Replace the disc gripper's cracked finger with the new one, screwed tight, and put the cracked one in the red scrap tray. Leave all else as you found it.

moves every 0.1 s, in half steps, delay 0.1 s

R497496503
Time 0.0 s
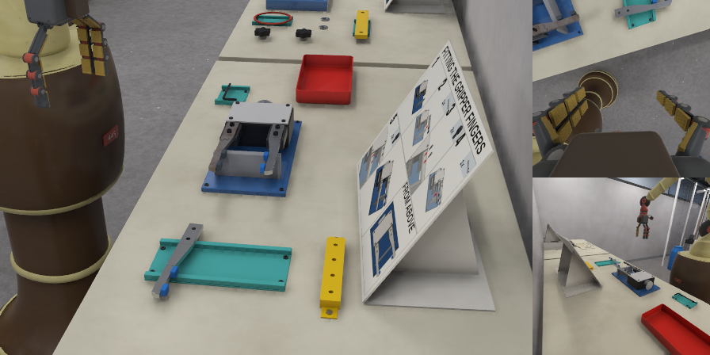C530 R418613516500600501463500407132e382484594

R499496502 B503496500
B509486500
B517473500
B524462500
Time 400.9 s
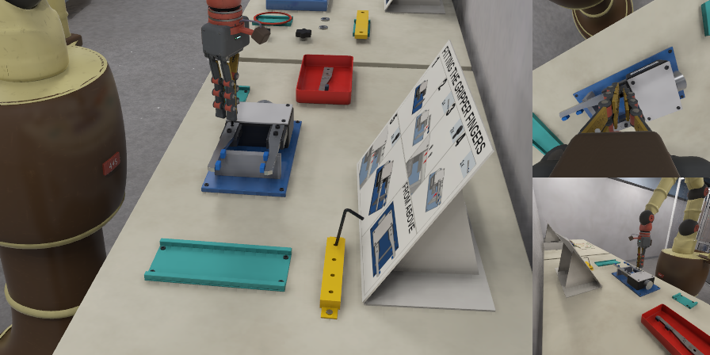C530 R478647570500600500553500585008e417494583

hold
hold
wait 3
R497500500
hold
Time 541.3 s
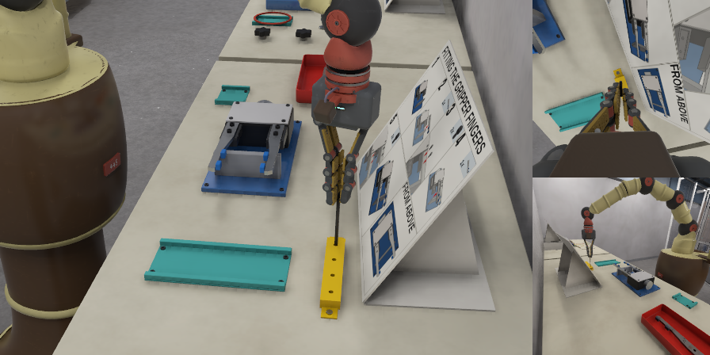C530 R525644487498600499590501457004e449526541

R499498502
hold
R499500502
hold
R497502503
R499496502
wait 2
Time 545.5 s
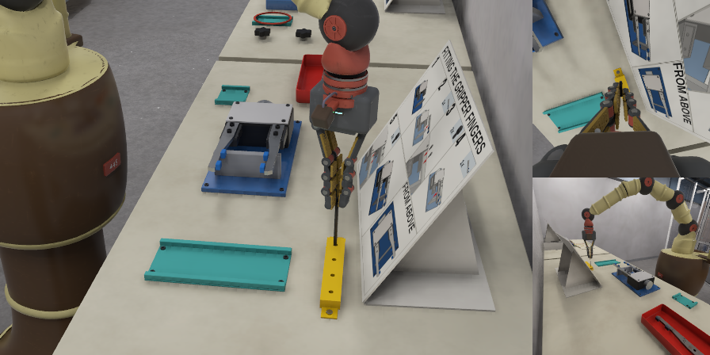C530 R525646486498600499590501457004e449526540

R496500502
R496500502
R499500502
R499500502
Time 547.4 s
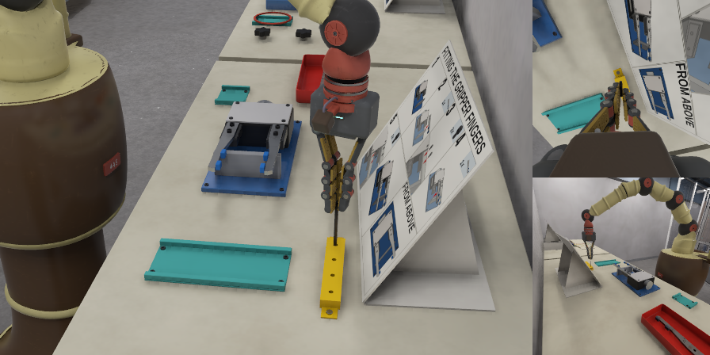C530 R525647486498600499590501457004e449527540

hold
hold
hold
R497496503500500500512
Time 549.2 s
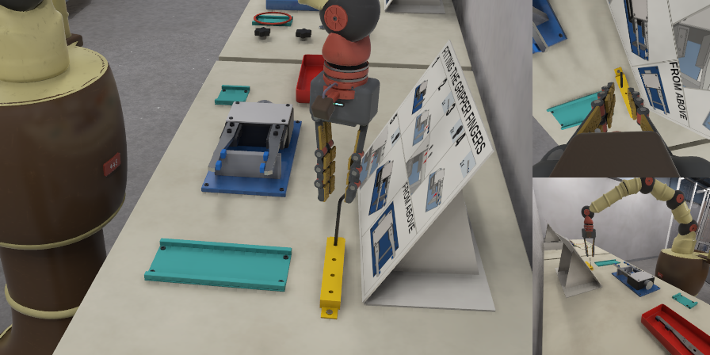C530 R525642486498600499590501457026e448525541

R499482504
R500488503
hold
R499496502
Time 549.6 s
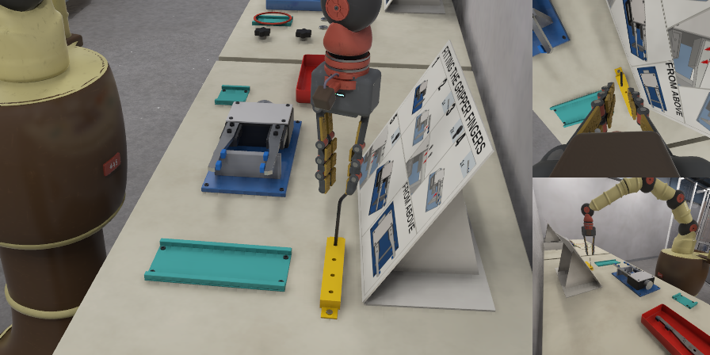C530 R525639487498600499590501457026e448523541

hold
hold
R496494505500502497506
R495492509498504496500
R494490513496508492500
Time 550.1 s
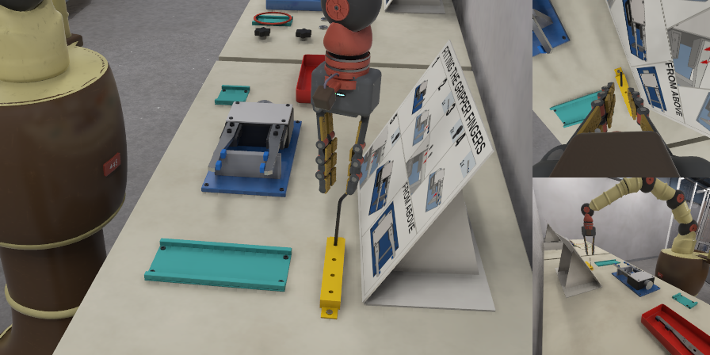C530 R525639487498600499590501456026e447523542

R493488515495510491500
R493486515495512491500
R492486516495514488500
R490486515494518485500
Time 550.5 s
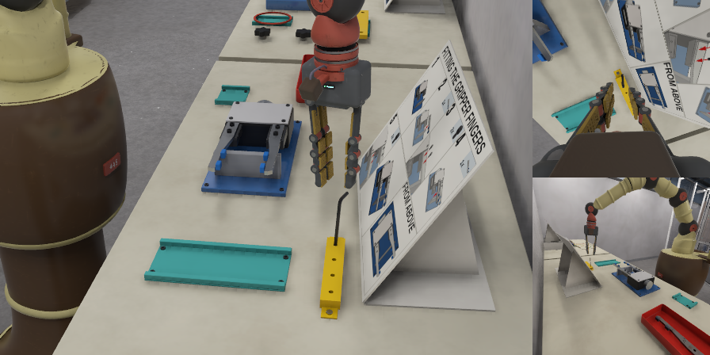C530 R524637489504600496586494450032e443518545

R487486510493520484500
R485486506494524482500
R483488504495528481500
R483490504494528479500
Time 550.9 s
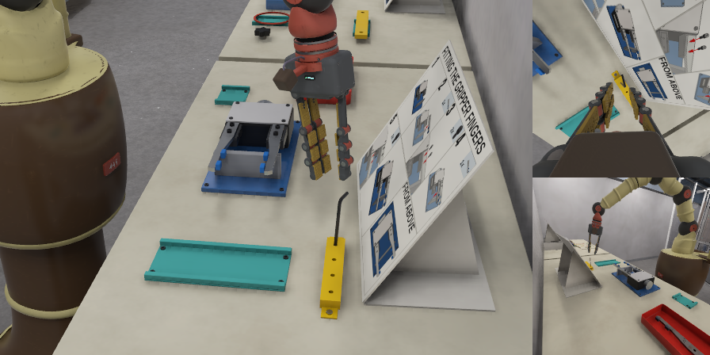C530 R522635492515598489576481438032e437511549

R483492504494528479500
R486492504496528479500
R486494504496528479500
R485496503496528479500
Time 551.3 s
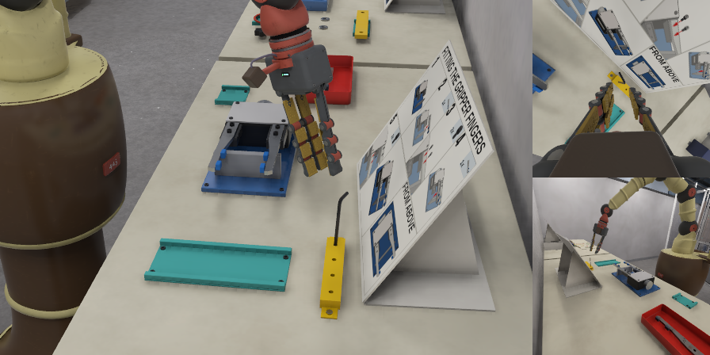C530 R519634492527594481558468425032e430505553

R486498504499526479500
R486498504501526477500
R487500503501526477500
R487502503502526476500
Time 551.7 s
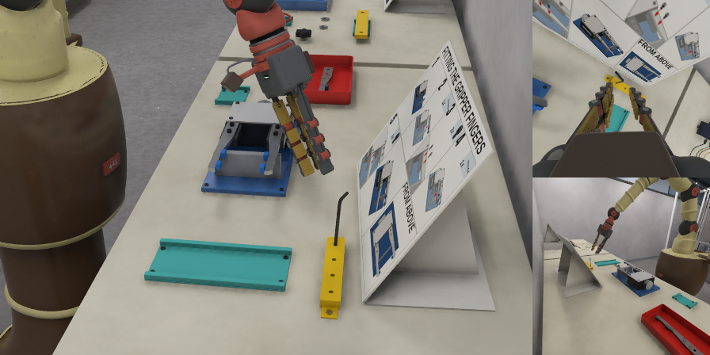C530 R516634493538589473535460415032e425503557

R489502501502526476500
R489502501502526476500
R490502502503524474500
R489504501503524474500
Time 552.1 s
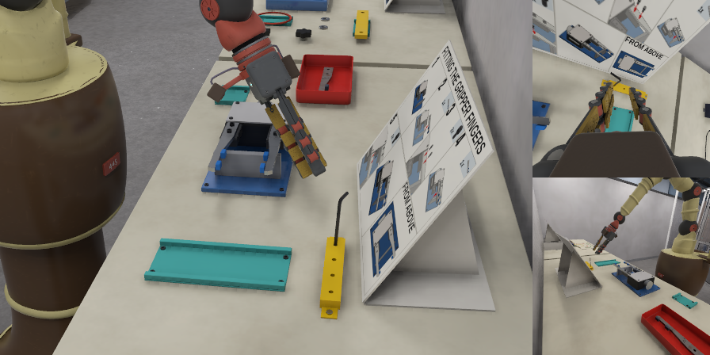C530 R514635493548581466510457410032e422502558

R488504498504524473500
R488506498506522474500
R490508500506520474500
R492510501506520471500
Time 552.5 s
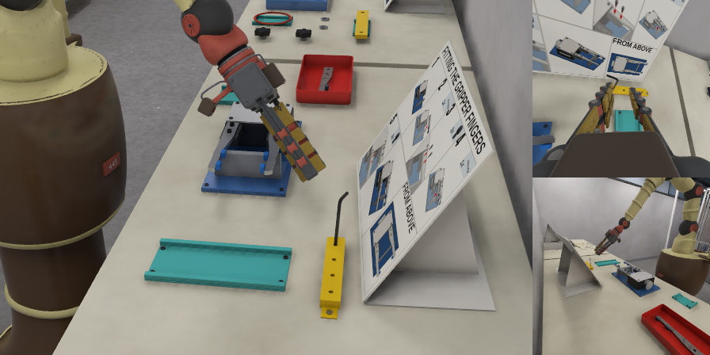C530 R512637493556572460486461409032e421504559

R493514502506520471500
R494514501506520471500
R496514499506518471500
R497516497507518469500
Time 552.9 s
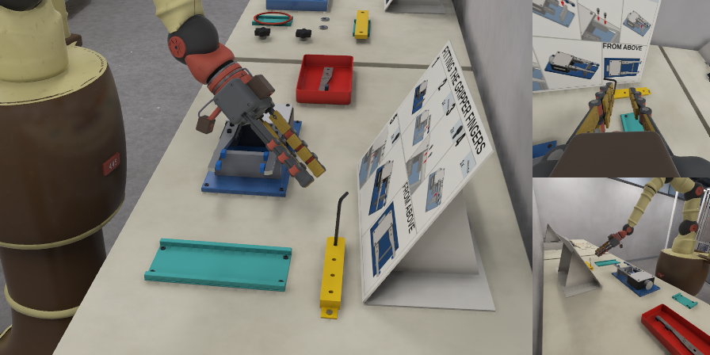C530 R511640493564562454465470411032e422508557

R498516496507516469500
R499520494507514469500
R501522496507512469500
R501524498506506471500
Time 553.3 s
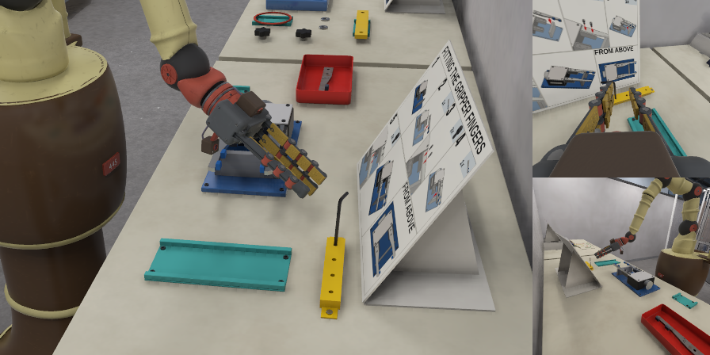C530 R511643492570551449450483415032e426516554

R501522498503498477500
R504520498501490483500
R506516499501484486500
R506514502502484488500
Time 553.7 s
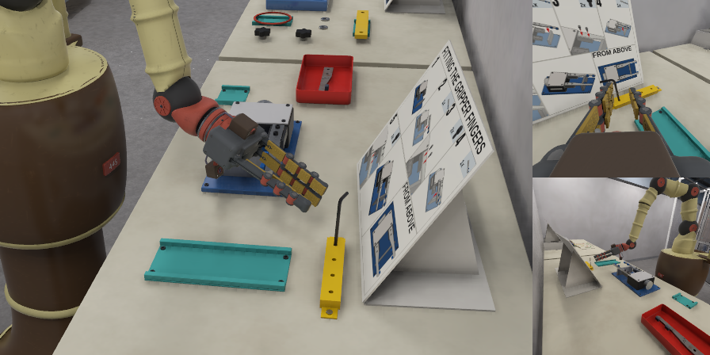C530 R512649492578538450447497415032e430525548

R506510502500488490500
R503508503499490494500
R502504504499492494500
hold
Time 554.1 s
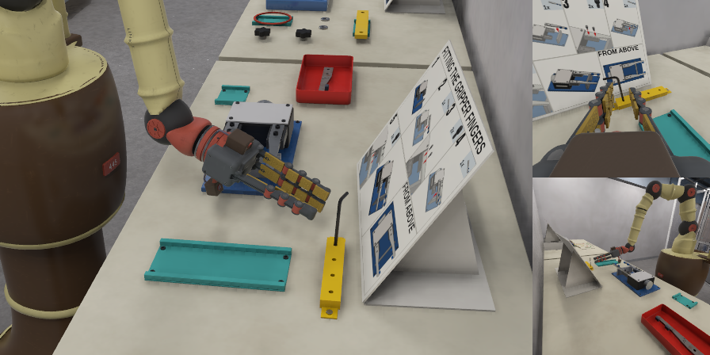C530 R514653492585533458456501410032e430531543

hold
hold
hold
hold
R500498500499500502500
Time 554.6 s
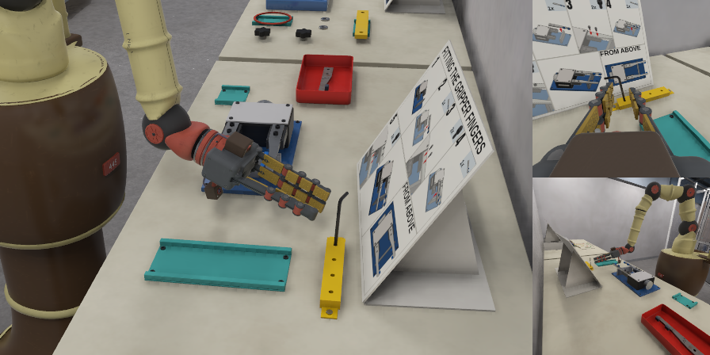C530 R514653492586531460457502410032e430532542

R503500500
R503502500496500502500
R503504500493500502500
R504506498492500504492
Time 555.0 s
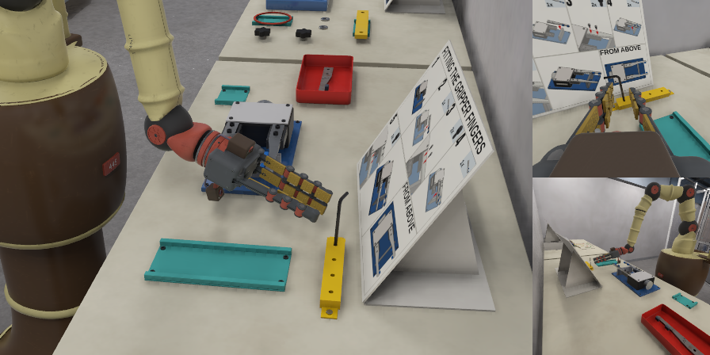C530 R515654492586532459457499410032e431533542

R507506498492500504500
R506504499492500504500
R506504499492500504500
R507502498492500504500
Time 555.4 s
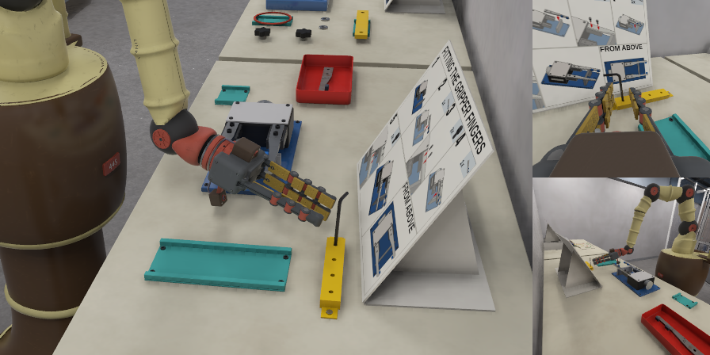C530 R516656491585531457458492410031e432535542

R508500496493500505500
R508498496495500503500
R508498496
R508500496
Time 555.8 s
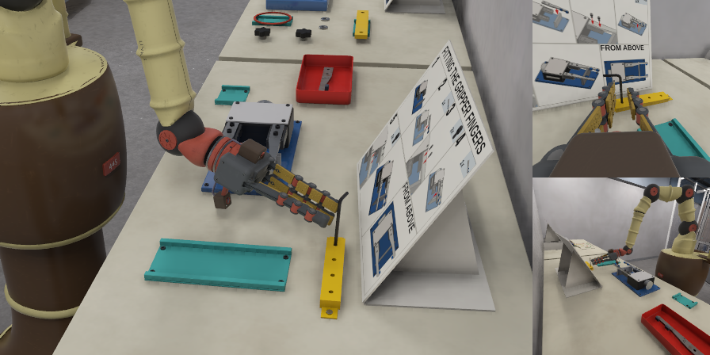C530 R518657490584532456458487410024e434536542

R509496495
R509496495
R509496495
R507496498
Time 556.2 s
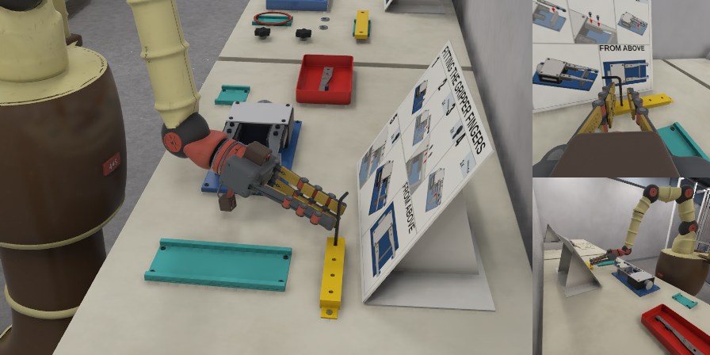C530 R521657489584532456458487410024e435537542

R504496498
hold
hold
R499496502
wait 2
R499496502499500502500
R500496503497500500492
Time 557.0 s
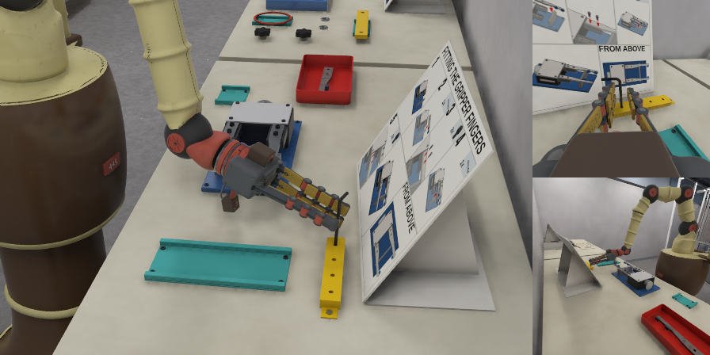C530 R522657488584532456458487410024e435537542

hold
hold
hold
R497496500500500500476
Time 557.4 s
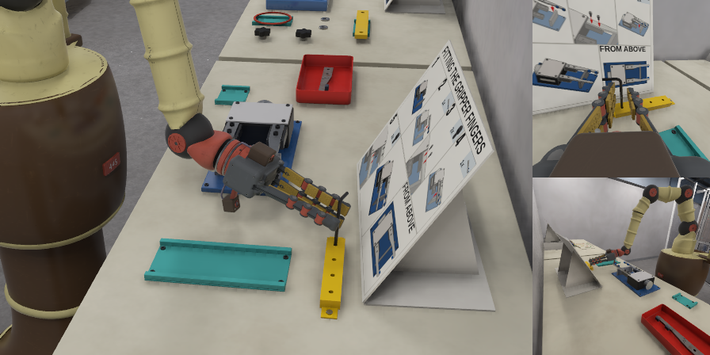C530 R522657488584531456458486410023e436537542

hold
hold
R499496502
hold
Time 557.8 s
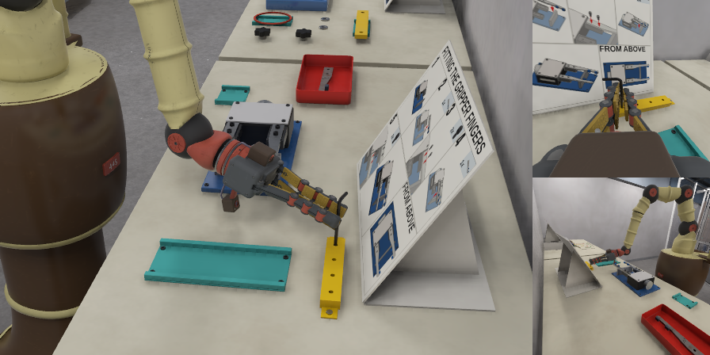C530 R522657488584531456458486410005e435537542

hold
hold
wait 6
R499494502
R497490503
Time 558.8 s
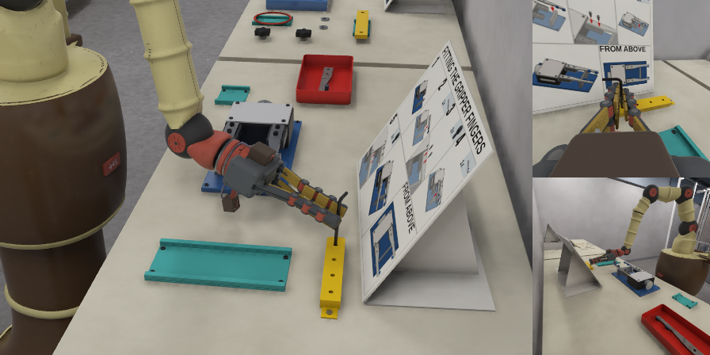C530 R522657488584531456458486410004e435537542

R497490503
R497490503
R497488503
R497486503
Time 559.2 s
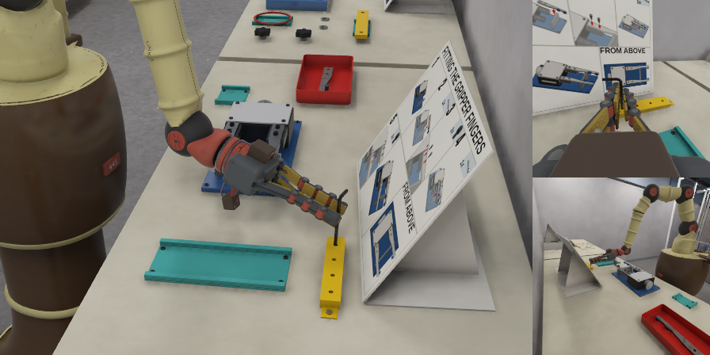C530 R522656488584531456458486410004e435536542

R499484504
R499486504
R499486504
R499488502
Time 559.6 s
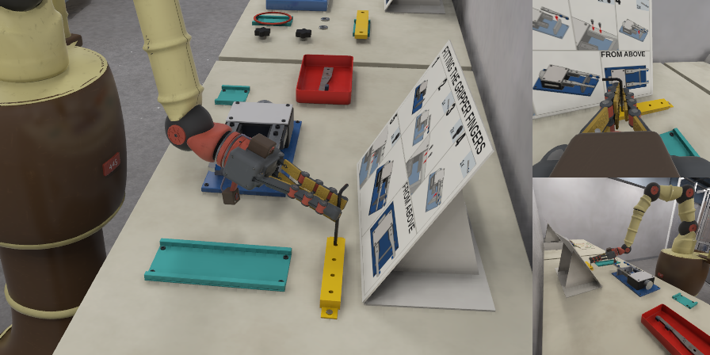C530 R522653489584531456458486410004e434534544

R500490500
hold
hold
hold
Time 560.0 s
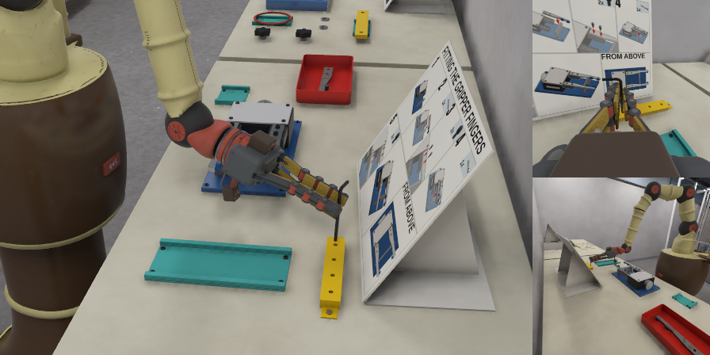C530 R522652489584531456458486410004e434533544

R496484502502500501500
R493470505504502501500
R493454505507506501500
R492448506510506500500
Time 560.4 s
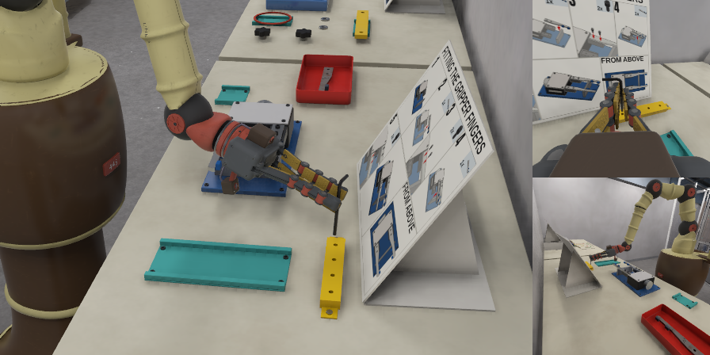C530 R522649489583533456457488410004e433530545

R495442506512508502500
R495442506514510501500
R495452509517510501500
R495464516519510502500
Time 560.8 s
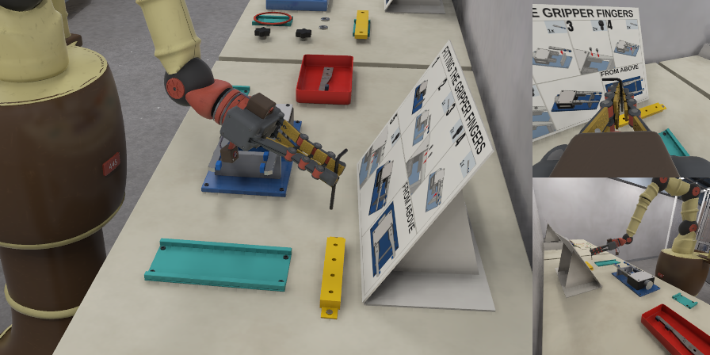C530 R520637491580538454451496413004e427519551

R502480533523510503500
R511492550527508504500
R514498568529506506500
R515496577530506504500
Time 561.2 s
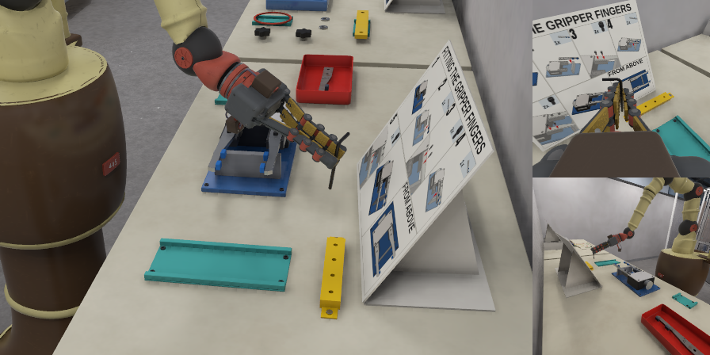C530 R522634499576549456445510417004e425511558

R511496579532508505500
R506496578533508507500
R501494578532510508500
R497496580531510510500
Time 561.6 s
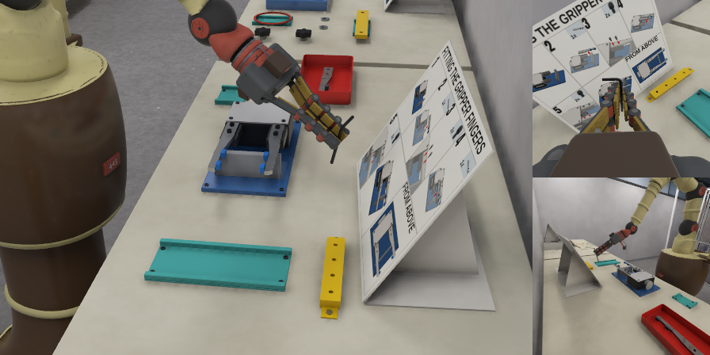C530 R524634516571561464439526425004e423505566

R494494583531508510500
R490494588531508513500
R486492592531508513500
R483496597530508514500
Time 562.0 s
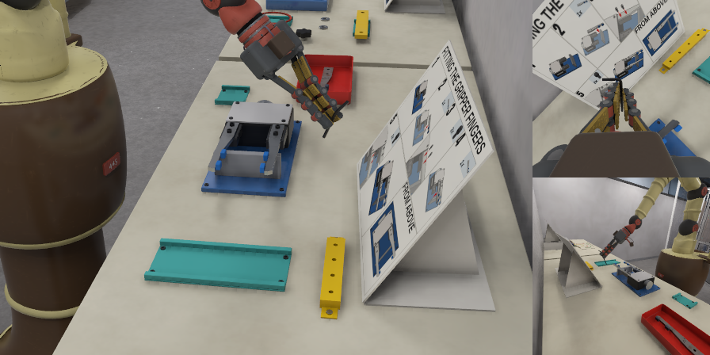C530 R523633534563573474432536437004e420500574

R478498596527508514500
R478496593523506516500
R483496571517504514500
R489498542511502509500
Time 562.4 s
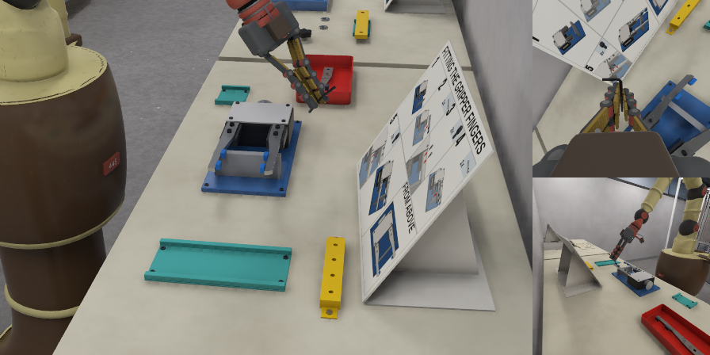C530 R518633554553583485424539448004e419493580

R491496526506502505500
R488494521505502504500
R486494520503502505500
R489496520503502505500
